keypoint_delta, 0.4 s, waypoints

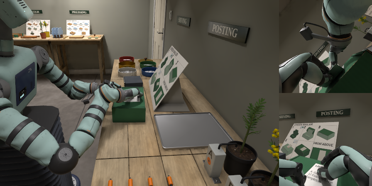R -17 404 800, 19 63 75, 95 -31 1, 12, tips 14 27 104, 17 52 106, 3 52 105. L -91 395 796, 81 59 4, -59 81 1, 0, tips 12 -30 104, 18 -40 105, 3 -42 105. Base. Camera 1318, 0 44 90, 100 -1 0

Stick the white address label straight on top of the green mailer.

R502506502494504498506500499t490494501i500500500m500501500 L487500501492511498508489498t501507499i500488501m500489500 B500500500
